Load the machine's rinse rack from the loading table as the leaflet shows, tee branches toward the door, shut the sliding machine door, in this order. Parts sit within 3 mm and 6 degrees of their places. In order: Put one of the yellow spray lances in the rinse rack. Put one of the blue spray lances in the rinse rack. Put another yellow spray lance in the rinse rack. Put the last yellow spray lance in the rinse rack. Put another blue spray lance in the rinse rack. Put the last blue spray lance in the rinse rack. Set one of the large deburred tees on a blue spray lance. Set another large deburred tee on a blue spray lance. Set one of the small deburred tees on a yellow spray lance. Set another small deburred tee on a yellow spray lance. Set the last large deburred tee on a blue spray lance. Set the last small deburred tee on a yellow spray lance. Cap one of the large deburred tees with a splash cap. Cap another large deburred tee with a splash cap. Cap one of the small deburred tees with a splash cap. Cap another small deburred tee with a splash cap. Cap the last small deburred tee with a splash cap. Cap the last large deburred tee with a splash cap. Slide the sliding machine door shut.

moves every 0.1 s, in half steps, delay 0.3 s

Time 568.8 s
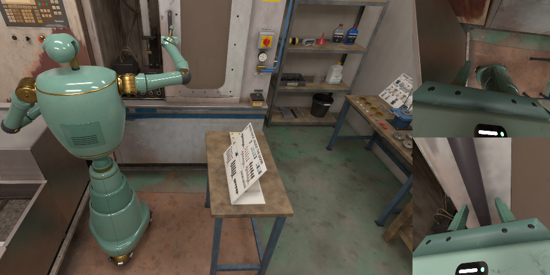C537 R439627710496508600600500504060e469651595 L278738610503594533600500491046e229709541

R501504498500500500460
R496504499500500500490
R496504499500500500490
R496504499500500500490
hold
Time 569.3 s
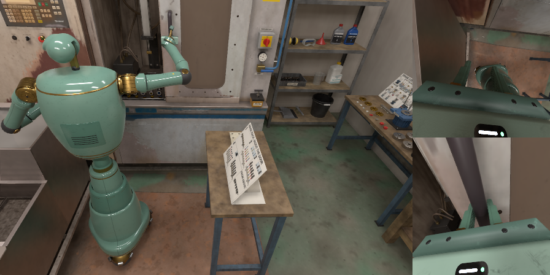C537 R439627711496508600600499504027e469652595 L278738611503594533600500491046e229709541

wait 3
R494504498500498500500
R492504497
R488504498
R484504496
R480504497
R473504497
R467504497
R461504497
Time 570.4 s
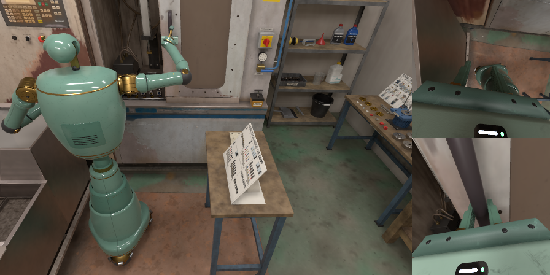C537 R439627711496508600600499504027e469652596 L278738611503594533600501491046e229709542

R453504496
R447504494
R441504494
R438504495
R436504494
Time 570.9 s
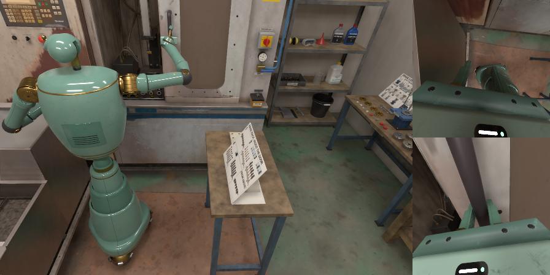C537 R438627711497508600600499503027e468652597 L279738611502594533600501491046e229709542

R434504494
R430504494
R425504495
R422504493
R415504493
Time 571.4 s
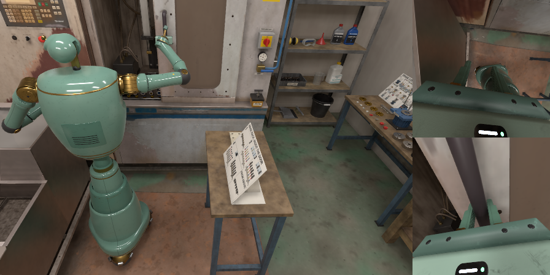C537 R430627710498508600600499502027e466654601 L279738611502594533600501491046e229709542

R412504492
R407504492
R405504492
R403504491
R401504492
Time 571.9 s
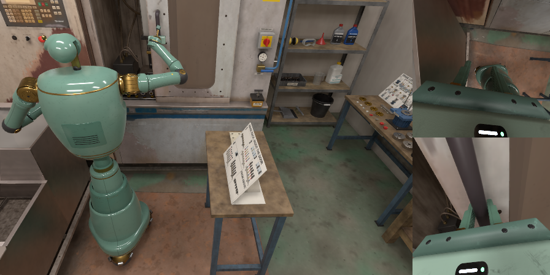C537 R418627710499508600600499502027e461657609 L279738611502594533600501491046e229709542

R399504492
R397504491
R395504490
R395504490
R395504490
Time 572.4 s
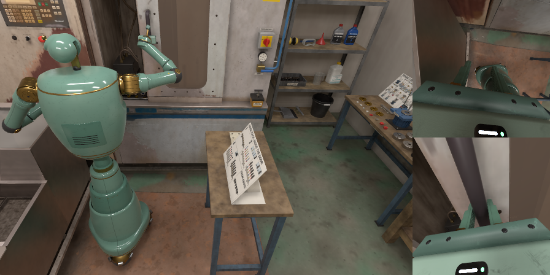C537 R401627709499508600600499501027e451660619 L279738611502594533600501491046e229709542

R398504489
R398504489
R400504488
R402504488
R404504489
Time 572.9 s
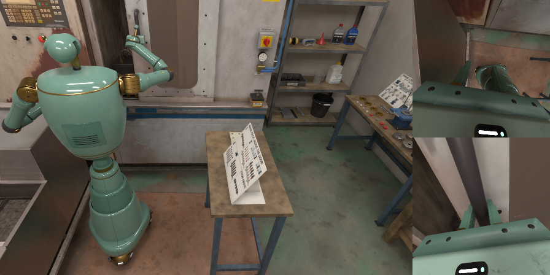C537 R383627708498508600600499502027e437663629 L279738611502594533600501491046e229709542

R407504488
R409504487
R413504488
R417504487
R422504487
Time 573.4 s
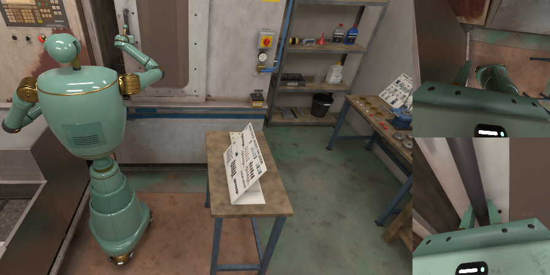C537 R365627708498508600600499502027e422664636 L279738611502594533600501491046e229709542

R426504488
R428504487
R432504488
R436504488
R441504487
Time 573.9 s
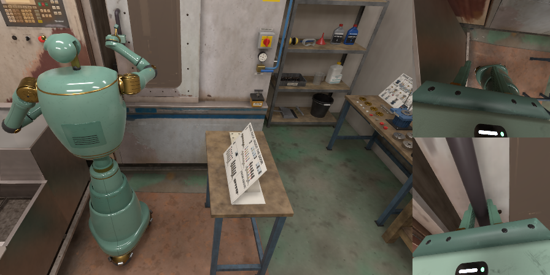C537 R352627707498508600600499502027e409664639 L279738611502594533600501491046e229709542

R443504488
R447504487
R450504486
R453504488
R455504488
